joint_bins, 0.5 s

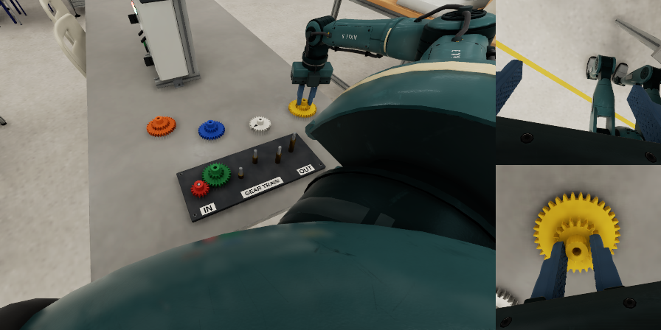R joints 77 86 -93 70 -86 76 -149, 360 -639 36, -1 0 -100, -74 -67 0, 25. L joints -12 125 31 103 127 -95 29, 376 347 339, 0 0 -100, 0 -100 0, 110. Torso joints 303. Base. Head -48 52. Camera 80 -56 475, 42 -46 -78, -74 -68 0

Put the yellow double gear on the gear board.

129 128 129 128 127 131 128 38 128 128 128 128 128 128 128 255 128 128 128 128 128 128
